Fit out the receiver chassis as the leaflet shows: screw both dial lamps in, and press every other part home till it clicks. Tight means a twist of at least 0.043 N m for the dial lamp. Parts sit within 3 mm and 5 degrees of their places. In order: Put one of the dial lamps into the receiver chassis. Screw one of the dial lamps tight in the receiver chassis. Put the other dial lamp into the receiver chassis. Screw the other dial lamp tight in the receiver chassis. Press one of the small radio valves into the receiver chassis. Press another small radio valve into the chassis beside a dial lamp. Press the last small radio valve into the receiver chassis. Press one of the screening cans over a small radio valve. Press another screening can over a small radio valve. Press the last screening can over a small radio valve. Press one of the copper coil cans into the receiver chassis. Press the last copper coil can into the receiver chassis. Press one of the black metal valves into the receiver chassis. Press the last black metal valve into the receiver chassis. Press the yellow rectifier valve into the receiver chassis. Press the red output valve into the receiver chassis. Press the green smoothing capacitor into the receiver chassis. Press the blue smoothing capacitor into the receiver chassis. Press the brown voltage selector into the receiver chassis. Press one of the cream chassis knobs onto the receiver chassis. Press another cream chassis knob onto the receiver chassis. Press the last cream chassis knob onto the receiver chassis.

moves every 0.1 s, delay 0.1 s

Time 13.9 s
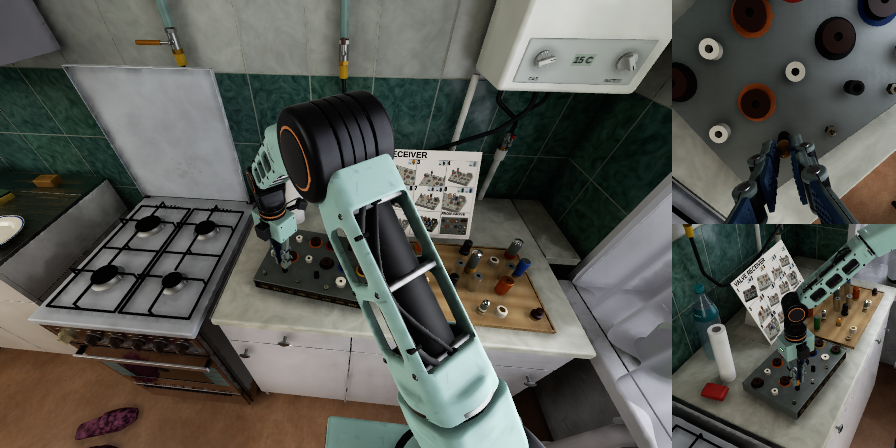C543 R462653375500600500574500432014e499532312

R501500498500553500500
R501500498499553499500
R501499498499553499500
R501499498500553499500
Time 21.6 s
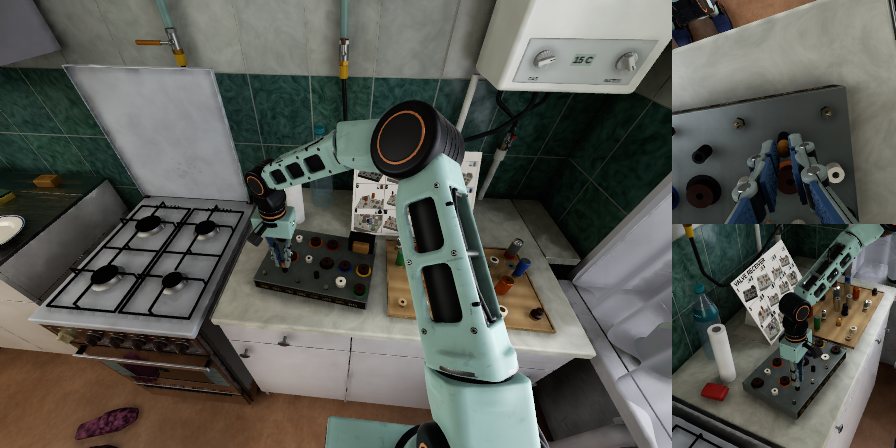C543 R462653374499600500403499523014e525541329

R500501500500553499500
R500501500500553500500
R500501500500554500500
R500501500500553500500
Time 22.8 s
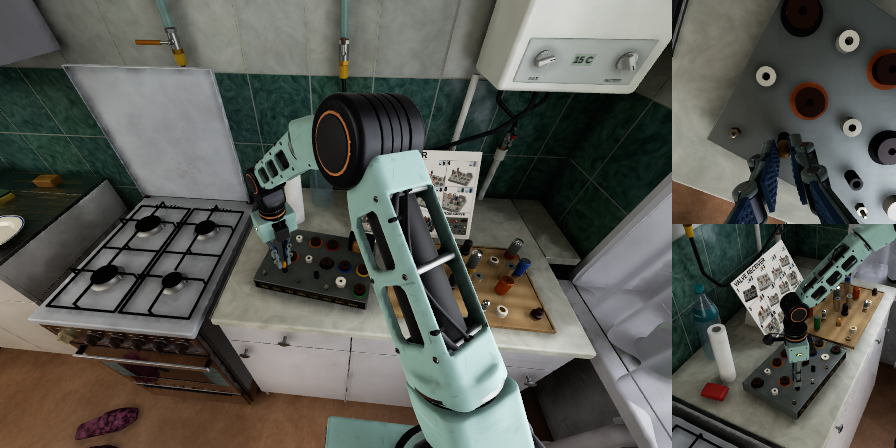C543 R462653374500600501593500536014e506533317

R500501498500554500500
R500501498500553500500
R499501498499553500500
R499501498499553500500
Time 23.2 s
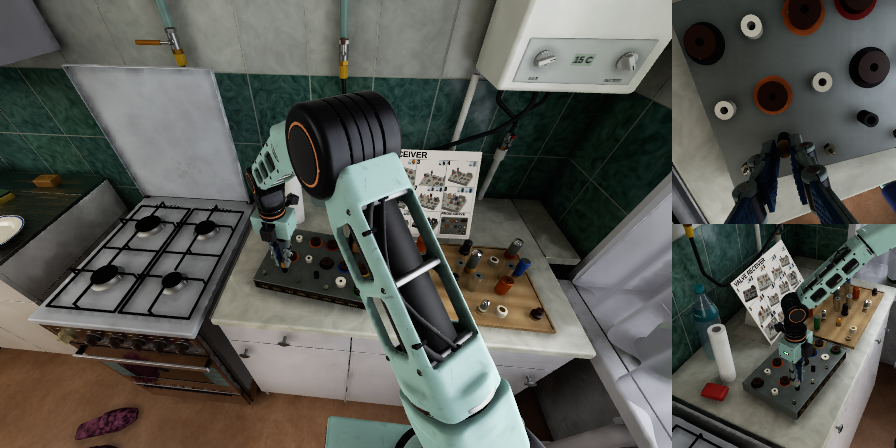C543 R462653375500600500590500457014e500533313

R499501498500554500500
R499501498500553500500
R499501499500553500500
R499501499499553500500e488503494
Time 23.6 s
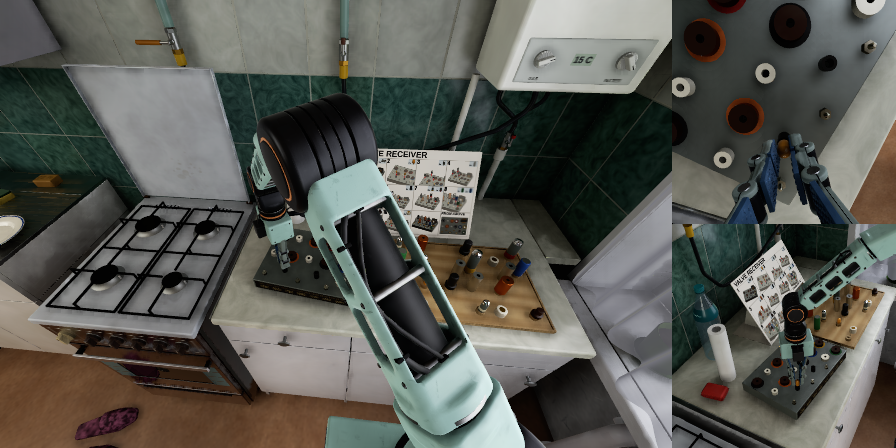C543 R462653375499600500531500405014e493533309

R499501499500554500500
R499501499500554500500
R499501499500553499500
R499501499500549499514
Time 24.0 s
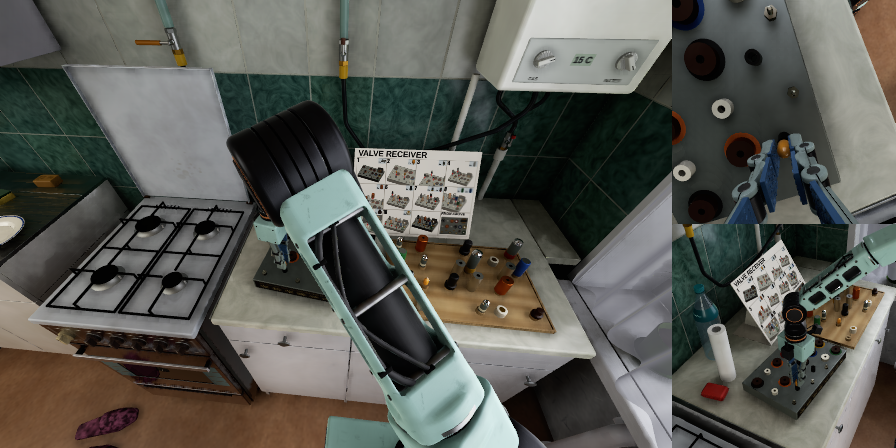C543 R462653375499600500452500412014e488535306

R500501500500530500511
R500501500500511500500
hold
hold
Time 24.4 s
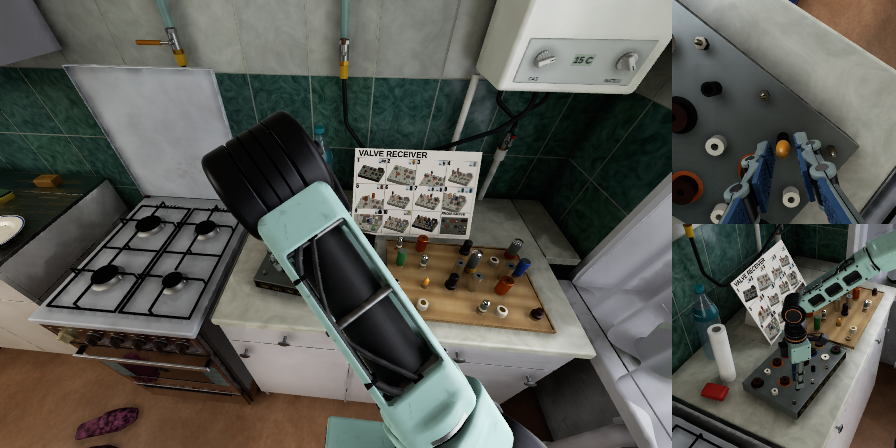C543 R462654374500600500423500436025e486536304

hold
R500500500500475500500
R500500500500451500500
R501499500500444500500
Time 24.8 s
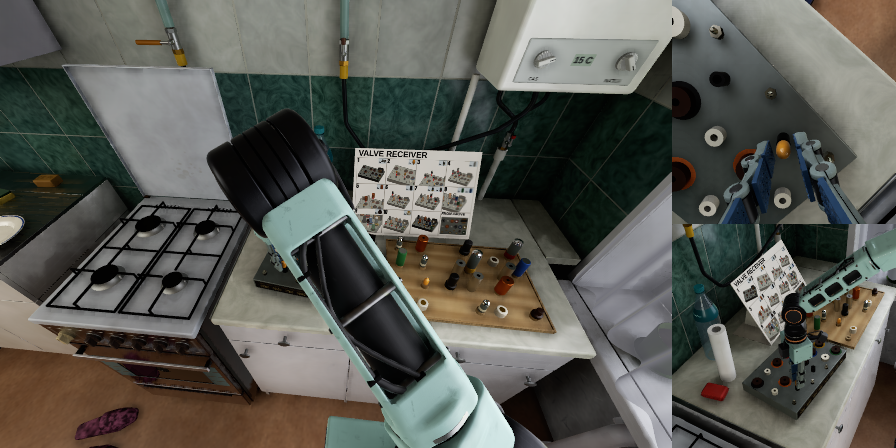C543 R462654374500600500451500413025e488535306

R500499500500443500500
R500500499500443500500
R500500500500444500500
R500500500499443500500
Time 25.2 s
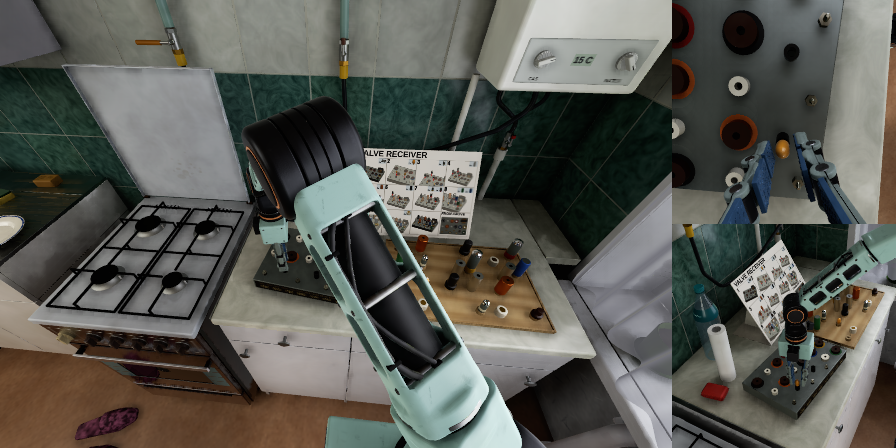C543 R462654374500600500524500403025e493533309

R500500501499443500500
R500501501500442500500
R500500500500443501500
R500500499500444500500
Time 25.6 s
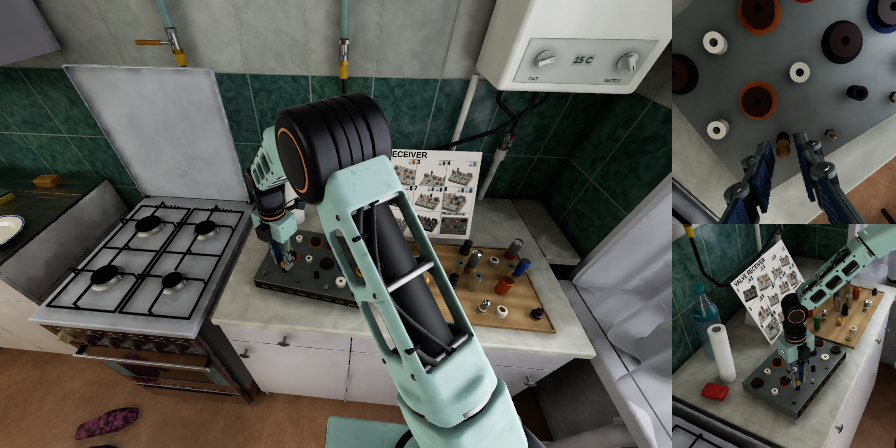C543 R462654374500600500590500455025e499533313

R500500500500443500500
R499500500499443500500
R500500500499443500500
R500500500500443500500
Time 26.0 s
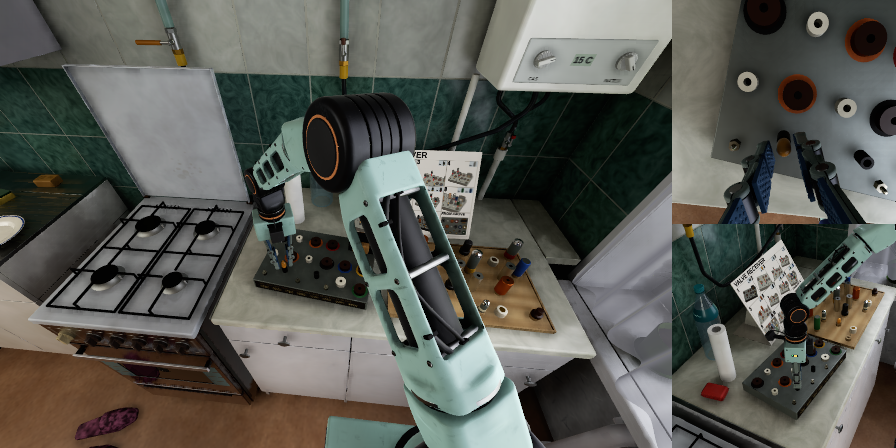C543 R462654374500600500592500539025e506533317

R500500500500444500500
R500500500500443500500
R500500500500444500500
R500500500500444500500
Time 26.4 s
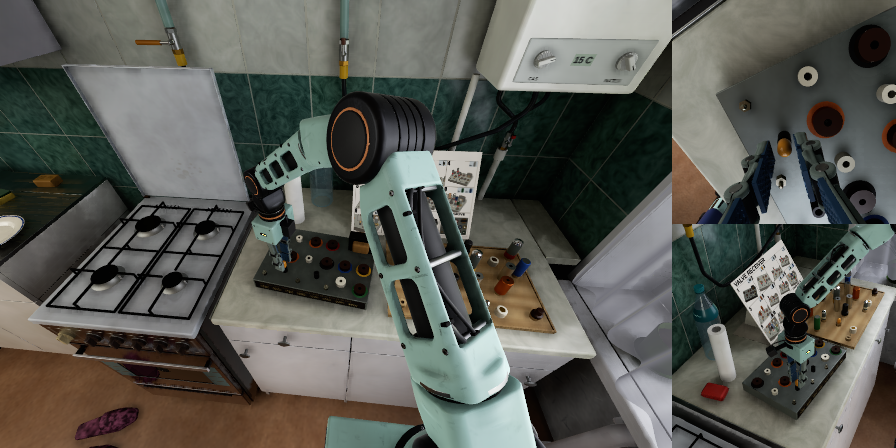C543 R462653374500600500520499598025e514535322

R500500500500443500500e518508512
R500500500499443500500
R500501500499443500500
R500500500500443500500
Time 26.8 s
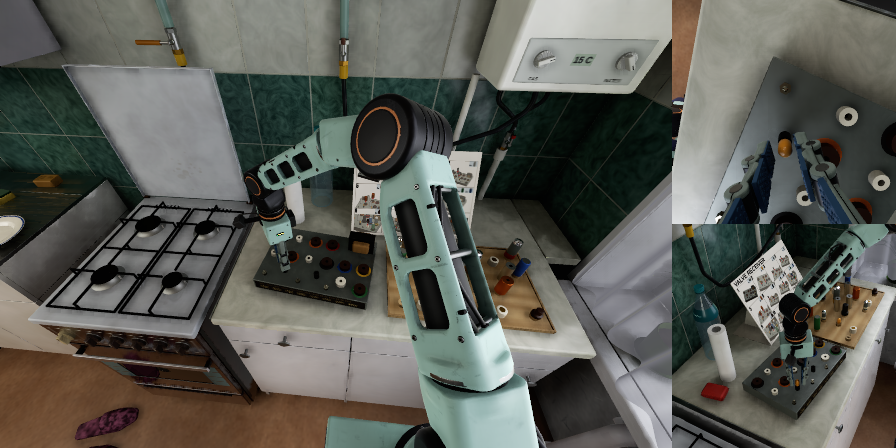C543 R462653374500600500447500585025e520538326

R500500500500443501500
R500500500500443500500
R500501500500443500500
R500500500500443500500
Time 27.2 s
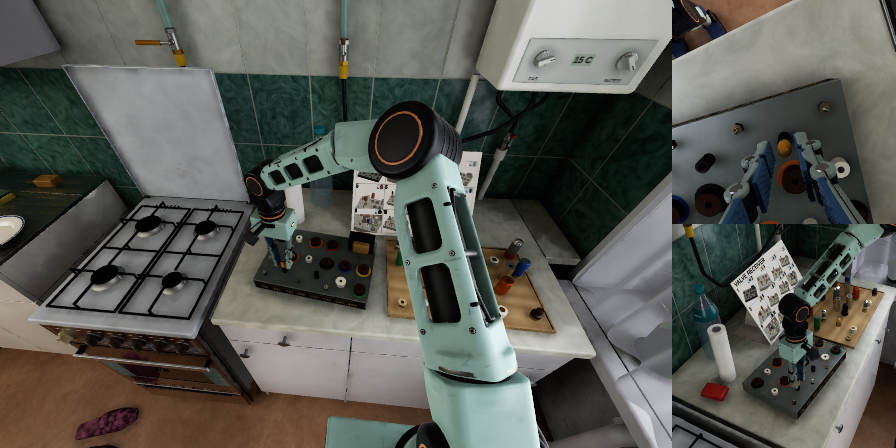C543 R462653374500600500400500503025e527543331

R500500500500443500500
R500501500500443500500
R500501500500447500483
R501500500500467500500
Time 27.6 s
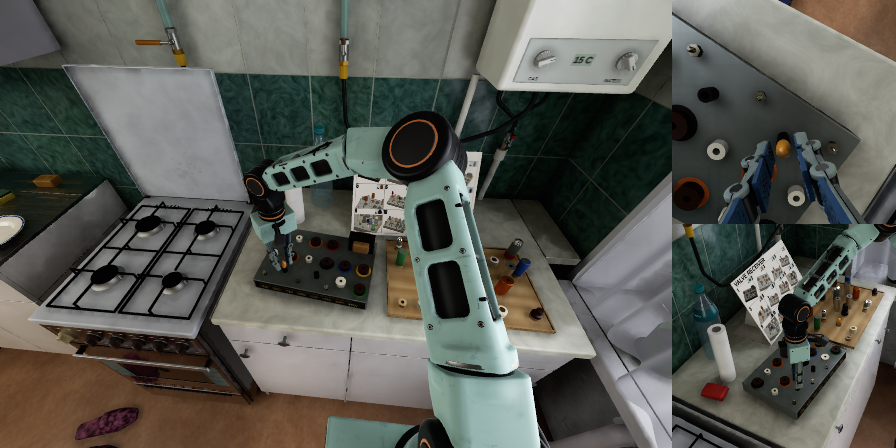C543 R462654374500600500424500434025e531547333

hold
hold
hold
hold
R500500499500522500500
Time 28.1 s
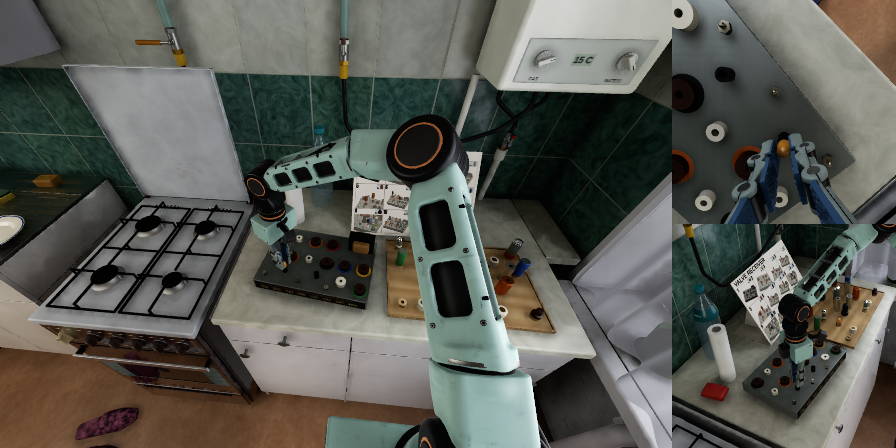C543 R462654374500600500438500421014e532548334

R500500499500545500500e493493496
R500501500500553500500
R500500500500553500500
R500500500500553500500
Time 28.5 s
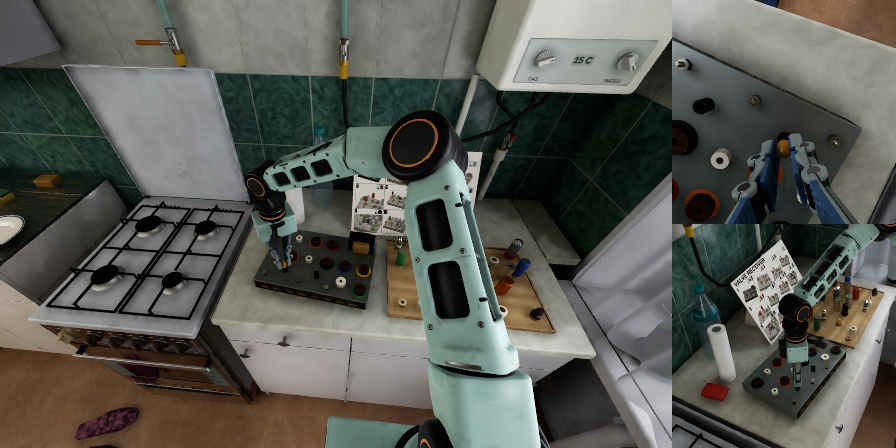C543 R462654375500600500407500464014e530546333

R500500500500553500500
R500500500500553500500
R500500500500553500500
R501500499500552500500
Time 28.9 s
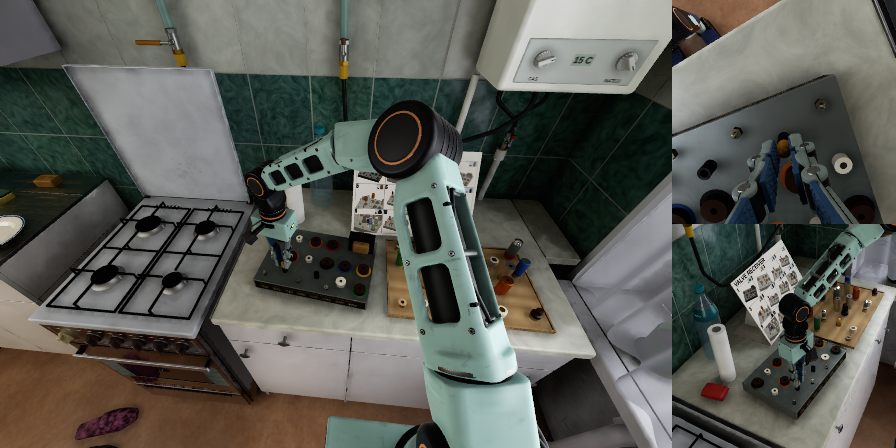C543 R462654374499600500414499551014e523540328

R501500499500553499500
R500500499500553499500
R500500499500553500500
R501500499500553500500
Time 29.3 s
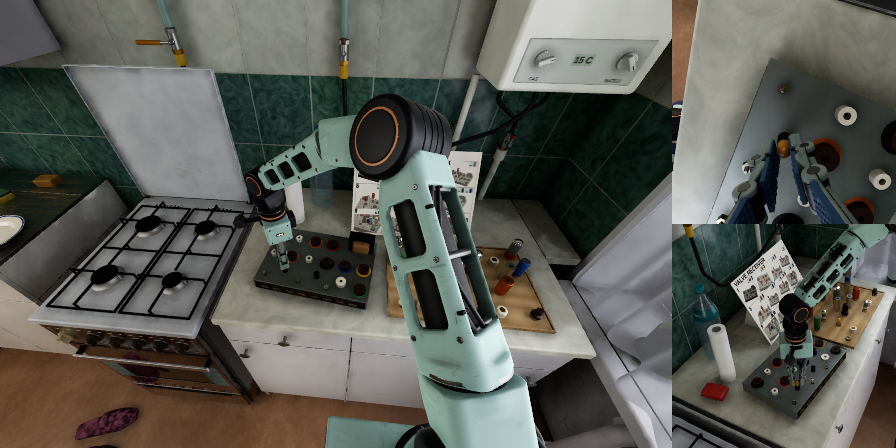C543 R462654374500600500478500598014e517536324

R501500499500552499500
R501500499500552499500
R501500499500553500500
R501500499500554500500
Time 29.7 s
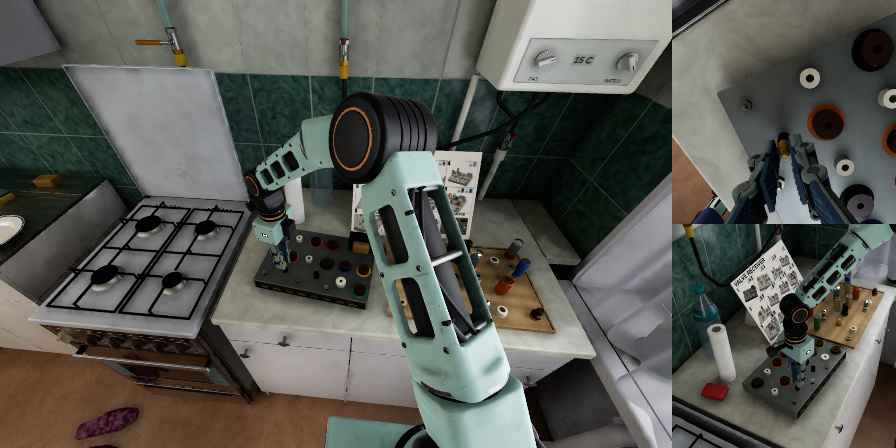C543 R462654374500600500555500584014e511534320

R501500499499553499500
R501501499499553499500
R500501498500553499500
R500501498500553499500
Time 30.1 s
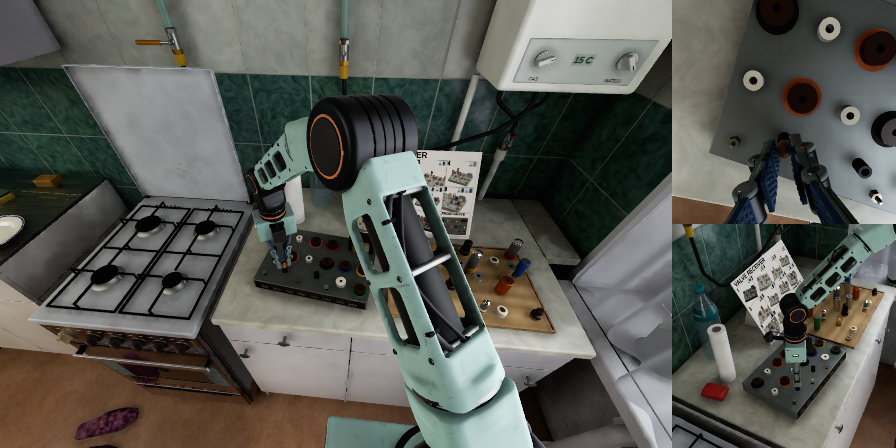C543 R462654374500600500596500528014e506533317

R500500498500552500500
R500501499500553500500
R500501499499553499500
R500501499499554499500
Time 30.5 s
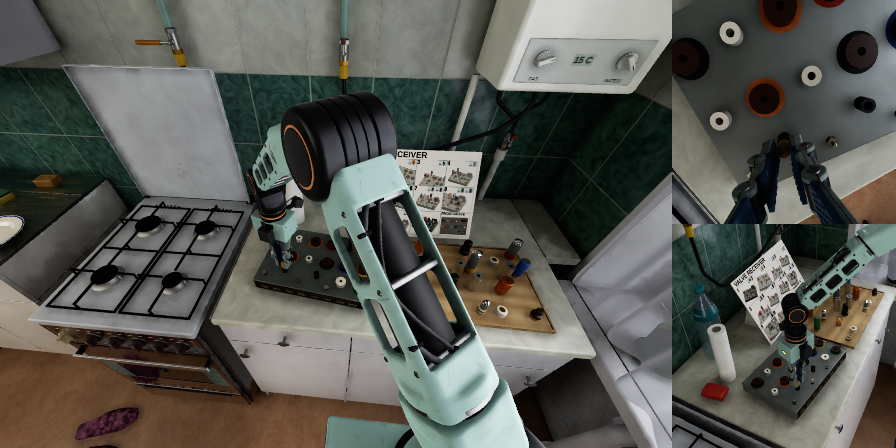C543 R462654375500600500581500441014e498533313

R499501498500551500500
R499501499500541500500
R499501499500532500500
R499501499500528500500
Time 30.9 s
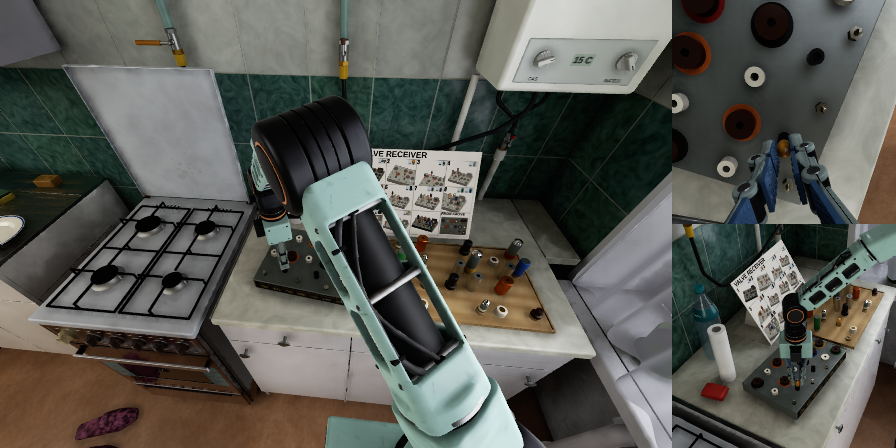C543 R462654375500600500525500403014e493534309

R499501499500527500500
R499501499499527500500e496502498
R499500499499527500500
R499500499500526500500
